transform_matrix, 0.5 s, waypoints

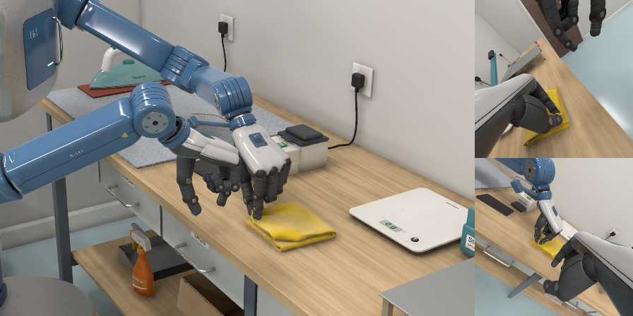R 735 -423 139, 4 5 -100, 70 72 6, 22, tips 21 36 177, 22 97 178, 9 62 106, -14 57 94, -31 56 85. L 806 -248 42, 5 -4 -100, -72 69 -7, 0, tips 22 -53 177, 23 -74 179, 9 -64 89, -15 -61 80, -31 -59 72. Camera 1087 -1848 861, -19 90 -39, 98 21 2
right matrix: -0.717 0.696 0.039 0.735 0.697 0.715 0.050 -0.423 0.007 0.063 -0.998 0.139; gripper: 0.022; thumb: 0.021 0.036 0.177; index: 0.022 0.097 0.178; middle: 0.009 0.062 0.106; ring: -0.014 0.057 0.094; little: -0.031 0.056 0.085
left matrix: -0.696 -0.717 0.050 0.806 -0.718 0.694 -0.043 -0.248 -0.003 -0.066 -0.998 0.042; gripper: 0.000; thumb: 0.022 -0.053 0.177; index: 0.023 -0.074 0.179; middle: 0.009 -0.064 0.089; ring: -0.015 -0.061 0.080; little: -0.031 -0.059 0.072

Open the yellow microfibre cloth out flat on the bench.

right matrix: -0.711 0.702 0.039 0.735 0.703 0.709 0.046 -0.424 0.005 0.060 -0.998 0.139; thumb: 0.021 0.036 0.176; little: -0.030 0.056 0.085
left matrix: -0.697 -0.716 0.047 0.804 -0.717 0.695 -0.043 -0.249 -0.002 -0.063 -0.998 0.040; gripper: 0.001; thumb: 0.024 -0.081 0.166; index: 0.028 -0.047 0.167; middle: 0.009 -0.063 0.091; ring: -0.015 -0.060 0.080; little: -0.030 -0.059 0.073
